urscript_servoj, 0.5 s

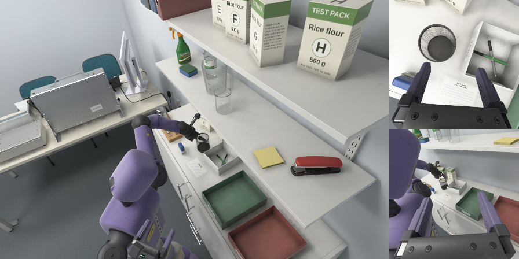R joints 70 52 0 127 -50 66 6, 215 -84 472, 8 99 -7, 100 -9 -4, 68. L joints 44 140 -87 109 -93 22 51, 103 560 168, 26 50 -83, 89 -46 1, 68. Torso joints 388. Camera 471 -294 1105, -30 66 -69, 95 30 -13
servoj([1.2173, 0.9044, 0.0062, 2.2188, -0.8667, 1.1536, 0.1019]) # right
rq_move(0) # right
servoj([0.7742, 2.4369, -1.5240, 1.9108, -1.6261, 0.3846, 0.8822]) # left
rq_move(1) # left
set_torso([0.388])

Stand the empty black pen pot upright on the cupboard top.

halt
